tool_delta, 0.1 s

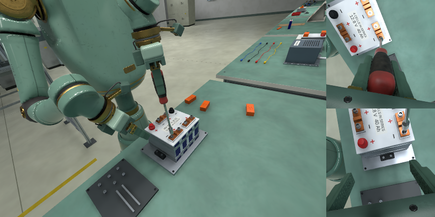R -137 305 346, 34 86 37, 73 0 -68, 94. L -39 186 377, 6 100 -5, 19 -6 -98, 29. Base. Camera 504, -9 57 82, 99 15 0

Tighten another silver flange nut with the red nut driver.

R500500500 L503498499500500451490
